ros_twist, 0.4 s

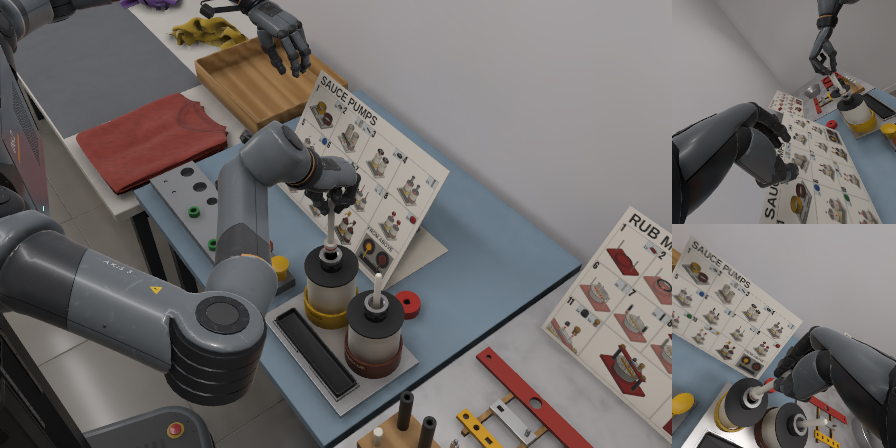R 552 -50 1169, 2 4 -100, 97 25 3, 1, tips 16 36 124, 24 51 125, 6 56 125, -14 43 57. L 595 315 1204, 18 -32 -93, -46 81 -37, 34, tips 16 -21 124, 26 -72 125, 6 -72 125, -13 -40 66. Base. Camera 295 -784 1967, 23 63 -74, 94 -35 0

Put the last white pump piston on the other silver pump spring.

right_twist: {linear: {x: -0.003, y: 0.004, z: -0.022}, angular: {x: -0.05, y: -0.06, z: 0.00}}
right_gripper: {position: 0.000}
right_thumb: {thumb_x: 0.000, thumb_y: 0.000, thumb_z: 0.000}
right_index: {index_x: 0.000, index_y: 0.000, index_z: 0.000}
right_middle: {middle_x: 0.000, middle_y: 0.000, middle_z: 0.000}
right_ring: {ring_x: 0.000, ring_y: 0.000, ring_z: 0.000}
left_twist: {linear: {x: 0.000, y: 0.000, z: 0.000}, angular: {x: 0.00, y: 0.00, z: 0.00}}
left_gripper: {position: 0.034}
left_thumb: {thumb_x: 0.000, thumb_y: 0.000, thumb_z: 0.000}
left_index: {index_x: 0.000, index_y: 0.000, index_z: 0.000}
left_middle: {middle_x: 0.000, middle_y: 0.000, middle_z: 0.000}
left_ring: {ring_x: 0.000, ring_y: 0.000, ring_z: 0.000}
cmd_vel: {linear: {x: 0.000, y: 0.000}, angular: {z: 0.000}}
